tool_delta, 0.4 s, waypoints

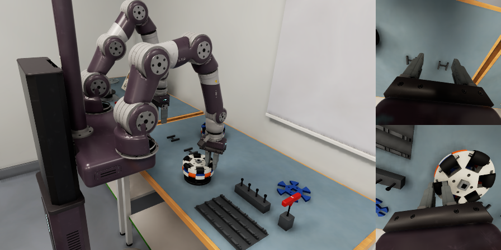R 119 589 928, 0 100 0, -91 0 42, 20. L -115 506 1201, 0 100 0, -57 0 82, 70. Base. Camera 669, 2 41 91, 100 -4 0

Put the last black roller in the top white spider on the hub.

R500500498500500500515 L500500500 B500500500
